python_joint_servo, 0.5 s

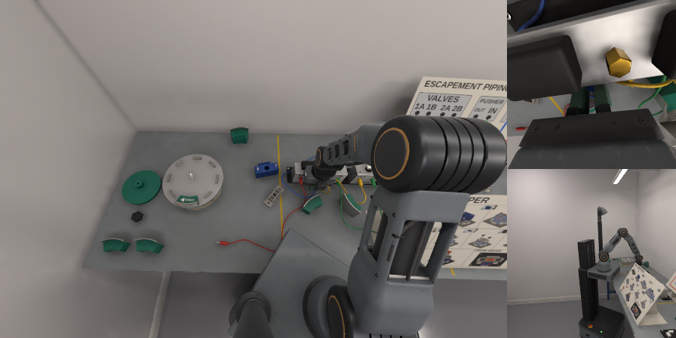R joints -32 33 120 0 27 -1, 387 200 56, -1 -1 -100, 55 -84 0, 12. Torso joints 573. Base. Head 35 60. Camera -7 204 734, 41 29 -87, 57 -82 0
arm.servo_j([-0.550, 0.582, 2.095, -0.007, 0.476, -0.024])
arm.gripper.move(0.012)
torso.move(0.573)
base.move(0.000, 0.000, 0.000)
head.move(0.612, 1.048)

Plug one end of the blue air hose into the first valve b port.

arm.servo_j([-0.551, 0.599, 2.059, -0.007, 0.488, -0.023])
arm.gripper.move(0.000)
